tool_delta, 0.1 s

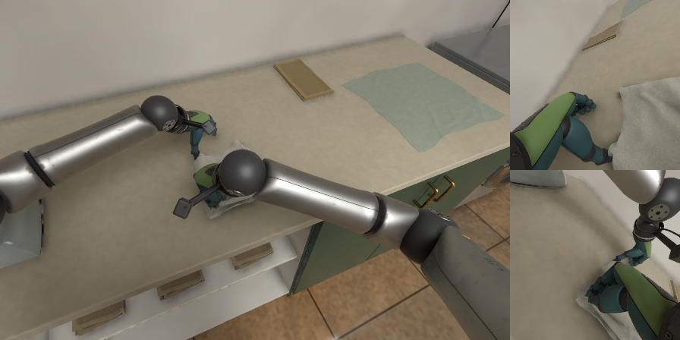R -96 515 332, 0 100 0, -63 1 78, 0, tips 14 42 124, 22 50 126, 4 49 126, -12 47 122, -28 49 110. L -145 530 543, 2 100 6, -34 6 -94, 85, tips 15 3 124, 21 -97 125, 4 -97 126, -13 -98 121, -28 -97 106. Camera 547, 0 77 64, 100 0 0

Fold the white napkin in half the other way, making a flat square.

R493501489500500507500t506539477i496477488m501487492r500500500l500500500 L495499500500499489499t500500500i500500500m500500500r500500500l500500500
